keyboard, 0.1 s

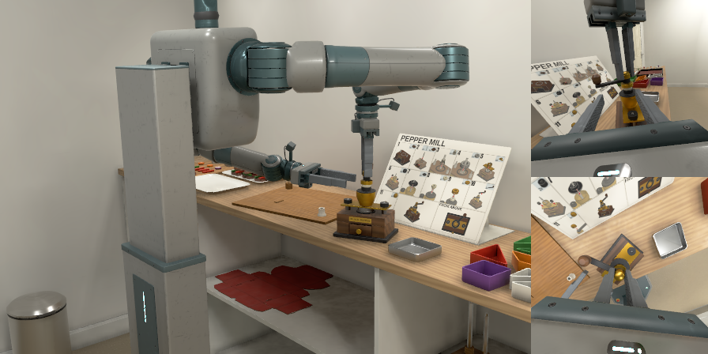R 291 409 1839, 0 100 0, 4 0 -100, 24. L 239 446 1893, 88 9 -47, -47 0 -88, 74. Base. Camera 607, -1 22 98, 100 3 0

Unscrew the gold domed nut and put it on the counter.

R> x14 L> d5 r10 w8 x14
